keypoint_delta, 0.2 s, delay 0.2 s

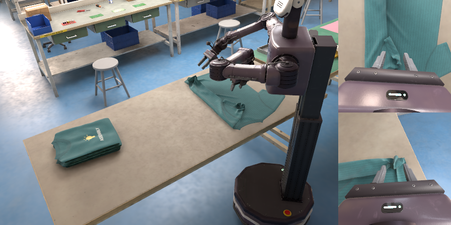R 155 1018 1976, -73 61 -31, -39 0 92, 50. L 340 1001 1621, -16 91 39, 92 0 39, 50. Base. Camera 1147, -4 58 81, 100 8 0

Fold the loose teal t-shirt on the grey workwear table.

R449486480538541515538541515 L500500500 B500500500
